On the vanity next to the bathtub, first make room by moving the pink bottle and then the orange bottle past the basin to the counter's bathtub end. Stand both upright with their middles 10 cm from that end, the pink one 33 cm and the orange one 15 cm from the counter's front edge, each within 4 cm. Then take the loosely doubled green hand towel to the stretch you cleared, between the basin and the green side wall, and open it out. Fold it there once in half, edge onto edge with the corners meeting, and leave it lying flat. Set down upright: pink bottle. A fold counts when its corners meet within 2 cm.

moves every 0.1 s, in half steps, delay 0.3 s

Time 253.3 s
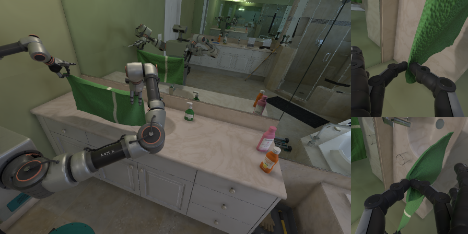C535 R451607467488574566497566425000t500492645i523578645m500507647r477578645e487604361 L320608513506574567488567427000t500509645i523416643m500491648r477422645e241578443

R477502525504500501500 L477502525504498501500
R458504546506500500500 L458504546507496503500
R443506562511500500500 L443506563512494503500
R433506570512500503500 L433508570512492503500
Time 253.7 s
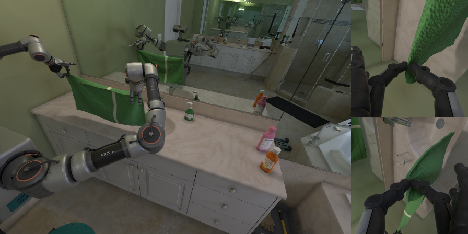C535 R450608468487574566496567425000t500492645i523578645m500507647r477578645e486604364 L319608514505574568488568427000t500509645i523416643m500491648r477422645e240579443

R430504573514500503500 L433506572512492503500
R433504572514500501500 L432504574514494503500
R433506572514500501500 L433504572514494503500
R432506574514500503500 L433506572514492503500e489514500
